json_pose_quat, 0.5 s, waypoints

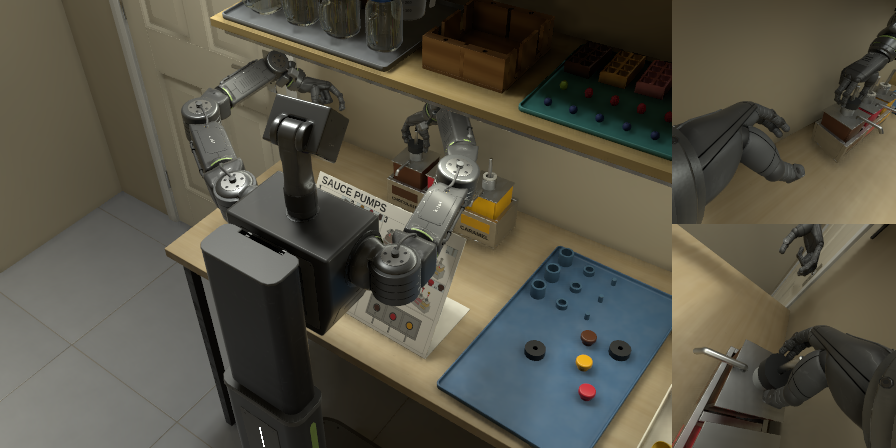R 626 109 201, 0 0 -100, 23 97 0, 53, tips 13 6 104, 20 72 105, 5 72 105, -8 34 55, -18 33 50. L 580 359 243, -16 -62 -77, -97 26 0, 49, tips 13 -8 104, 20 -70 106, 5 -70 106, -8 -34 55, -18 -33 50. Base. Camera -767 -805 1391, 56 50 -66, 62 -78 -6
{"right": {"position": [0.626, 0.109, 0.201], "rotation": [0.001, 0.118, 0.993, -0.001], "gripper": 0.053, "thumb": [0.013, 0.006, 0.104], "index": [0.020, 0.072, 0.105], "middle": [0.005, 0.072, 0.105], "ring": [-0.008, 0.034, 0.055], "little": [-0.018, 0.033, 0.050]}, "left": {"position": [0.580, 0.359, 0.243], "rotation": [0.270, 0.573, -0.745, 0.211], "gripper": 0.049, "thumb": [0.013, -0.008, 0.104], "index": [0.020, -0.070, 0.106], "middle": [0.005, -0.070, 0.106], "ring": [-0.008, -0.034, 0.055], "little": [-0.018, -0.033, 0.050]}, "base": [0.000, 0.000, 0.000]}

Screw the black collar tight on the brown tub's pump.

{"right": {"position": [0.627, 0.108, 0.201], "rotation": [0.001, 0.275, 0.961, -0.002], "gripper": 0.037, "thumb": [0.013, 0.016, 0.104], "index": [0.019, 0.067, 0.105], "middle": [0.005, 0.062, 0.105]}, "left": {"rotation": [0.267, 0.574, -0.746, 0.207], "thumb": [0.013, -0.008, 0.105], "middle": [0.005, -0.070, 0.105], "little": [-0.018, -0.032, 0.050]}}
